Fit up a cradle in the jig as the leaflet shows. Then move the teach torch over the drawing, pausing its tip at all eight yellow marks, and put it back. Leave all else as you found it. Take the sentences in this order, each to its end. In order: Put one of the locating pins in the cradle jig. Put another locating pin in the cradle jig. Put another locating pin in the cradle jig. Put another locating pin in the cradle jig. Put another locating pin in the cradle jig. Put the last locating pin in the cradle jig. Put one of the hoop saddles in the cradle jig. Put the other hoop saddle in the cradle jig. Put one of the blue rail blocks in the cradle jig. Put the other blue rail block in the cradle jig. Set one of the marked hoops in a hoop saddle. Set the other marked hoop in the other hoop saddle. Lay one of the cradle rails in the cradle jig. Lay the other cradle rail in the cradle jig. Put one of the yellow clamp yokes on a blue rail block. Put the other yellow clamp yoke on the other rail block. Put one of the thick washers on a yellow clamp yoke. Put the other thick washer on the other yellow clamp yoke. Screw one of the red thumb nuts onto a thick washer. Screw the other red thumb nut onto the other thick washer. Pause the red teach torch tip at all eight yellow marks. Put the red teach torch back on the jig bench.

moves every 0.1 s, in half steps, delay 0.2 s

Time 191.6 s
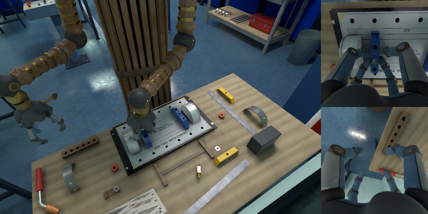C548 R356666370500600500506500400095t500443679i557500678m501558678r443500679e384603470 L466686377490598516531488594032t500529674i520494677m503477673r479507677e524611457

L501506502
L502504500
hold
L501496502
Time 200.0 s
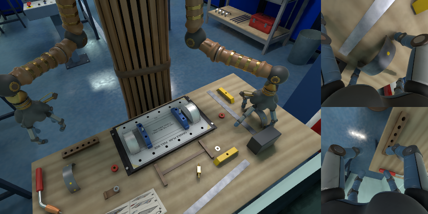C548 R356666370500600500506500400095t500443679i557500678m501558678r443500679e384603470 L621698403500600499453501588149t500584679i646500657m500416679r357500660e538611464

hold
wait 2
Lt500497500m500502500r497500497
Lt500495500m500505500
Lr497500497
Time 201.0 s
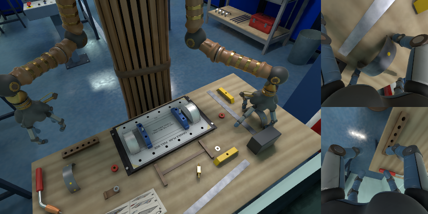C548 R356666370500600500506500400095t500443679i557500678m501558678r443500679e384603470 L621699403500600499453501588138t500579679i646500657m500422679r358500661e538611464

Lt500497500m500505500
Lt500497500m500505500
Lt500497500m500499500
Lt500496500i499500501m500507500
Lt500486499i494500505m500522497r499500499
Lt500477497i493500506m500537493r503500503
Lt500473496i492500506m500540491r507500505
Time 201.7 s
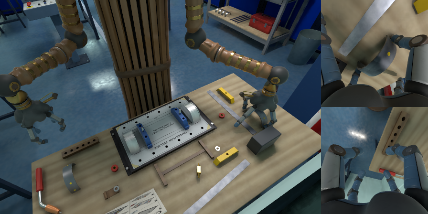C548 R356666370500600500506500400095t500443679i557500678m501558678r443500679e384603470 L621699403500600499453501588131t500576679i646500657m500425679r358500661e538611464

Lt500471496i492500506m500541491r508500506
L501496502i492500506r508500506
L500486502t500472495i492500505r508500505
L500472502i492500505r505500503
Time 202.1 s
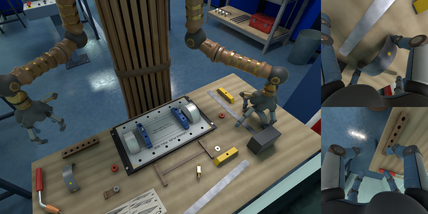C548 R356666370500600500506500400095t500443679i557500678m501558678r443500679e384603470 L621699403500600500453500588127t500574679i636500666m500428679r366500667e538611464

L497456503i492500505r503500502
L495444503i492500505r505500503e507500522
L486434505i491500505r505500503e511498533
L472428504i493500504r502500501e510496545
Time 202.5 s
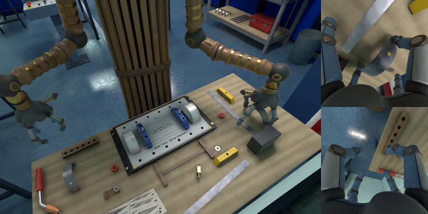C548 R357666370500600500506500400095t500443679i557500678m501558678r443500679e384603470 L621692403500600499453501588127t500574679i626500672m500428679r372500672e539611468

L453430508i495500502r502500501e512494564
L432438509e511492575
L418454510i498500501r502500501e509488576
L410470508e505486569
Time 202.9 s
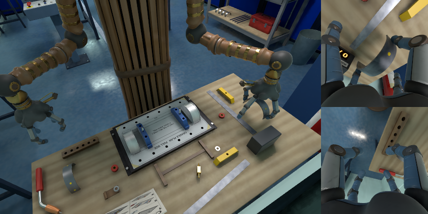C548 R357666370500600500506500400095t500443679i557500678m500558678r443500679e384603470 L613677404501600499453501588127t500574679i617500677m500428679r377500674e542609483

L406484507e502486562
L404492508i499500500r502500501e499484555
L404496508e497484549
L404498508e496486544
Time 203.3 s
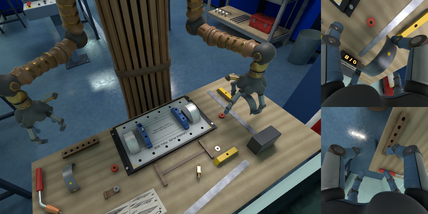C548 R356666370500600500506500400095t500443679i557500678m501558678r443500679e384603470 L595671405502600499453501588127t500574679i616500677m500428679r378500675e542607495

L405500511e497486538
L407500511e498488534
L407500509e497488530
L406500509e497490524
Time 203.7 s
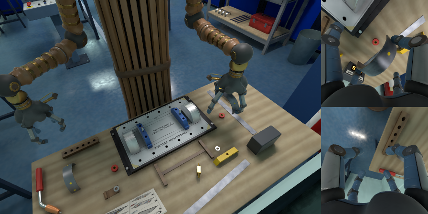C548 R356666370500600500506500400095t500443679i557500678m501558678r443500679e384603469 L571671407501600499453501588127t500574679i615500677m500428679r379500675e542602508

L406502509e497490520
L407504511e498492518
L409512512e497494514
L417522512e498496510
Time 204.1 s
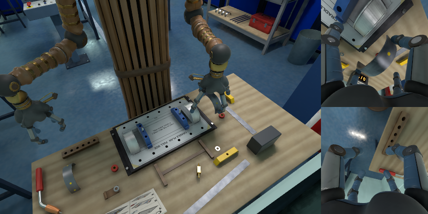C548 R356666370500600500506500400095t500443679i557500678m501558678r443500679e384603469 L550672409501600499453501588127t500574679i615500677m500428679r379500675e541600513

L435534507
L454544506499500504500
L477546503
L491540502
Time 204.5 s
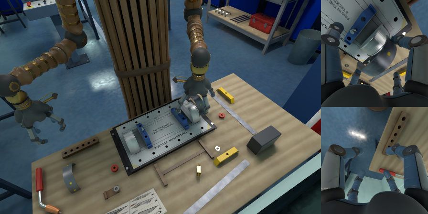C548 R356666370500600500506500400095t500443679i557500678m501558678r443500679e384603469 L534678410501600499453501588127t500574679i615500677m500428679r379500675e540600514

L498522501
hold
L501498502
hold
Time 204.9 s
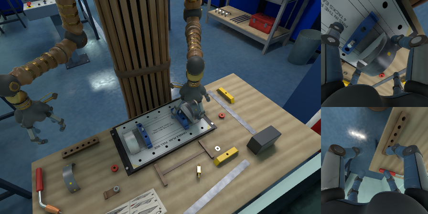C548 R356666370500600500506500400095t500443679i557500678m501558678r443500679e384603469 L531685410500600499453501588127t500574679i615500677m500428679r379500675e540600514

hold
L503500503
L507504504
L506506501
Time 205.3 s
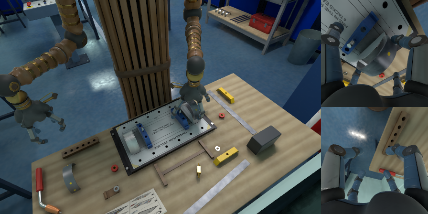C548 R356666370500600500506500400095t500443679i557500678m500558678r443500679e384603469 L532685411500600499453501588127t500574679i615500677m500428679r379500675e540600514

L502508500
L500508500
L502508500
L502508500
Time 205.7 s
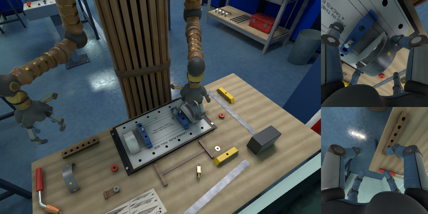C548 R356666370500600500506500400095t500443679i557500678m501558678r443500679e384603469 L532688411499600499453501588127t500574679i615500677m500428679r379500675e540600514

L500508500
L500508502
L501508502
L500508502
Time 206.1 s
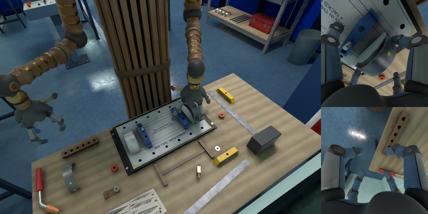C548 R356666370500600500506500400095t500443679i557500678m501558678r443500679e384603469 L532690410499600499453500588127t500574679i615500677m500428679r379500675e540600513

L500508502
L500508502
L500508502
L500508502
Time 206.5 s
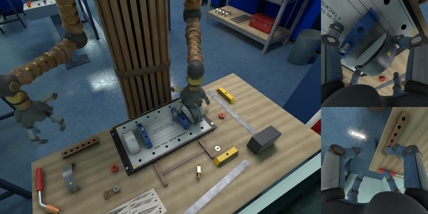C548 R356666370500600500506500400095t500443679i557500678m501558678r443500679e384603469 L532692411500600499453501588127t500574679i615500677m500428679r379500675e540601513

L501508502
L501510502
L501498502
hold
